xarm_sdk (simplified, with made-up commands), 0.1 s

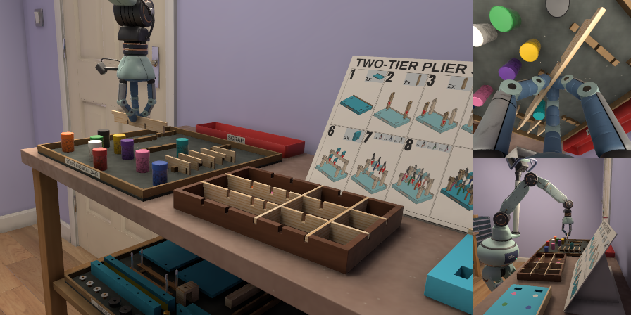R 384 327 95, 0 0 -100, 92 38 0, 0, tips 0 -11 146, 5 4 146, -5 4 145. Base. Camera 84 -712 280, 48 84 -26, 87 -49 4
arm.set_servo_cartesian([384.1, 326.6, 95.3, -179.9, 0.1, 112.5])
arm.set_gripper_position(0)
arm.move_thumb(0.0, -10.6, 146.2)
arm.move_index(5.1, 4.3, 145.9)
arm.move_middle(-5.0, 4.4, 145.3)
base.move(0.0, 0.0, 0.0)

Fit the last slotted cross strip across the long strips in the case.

arm.set_servo_cartesian([390.6, 286.4, 100.3, -179.4, 0.1, 119.5])
arm.set_gripper_position(140)
arm.move_thumb(0.0, 12.0, 132.5)
arm.move_index(-20.4, -11.7, 123.3)
arm.move_middle(20.7, -11.6, 123.8)
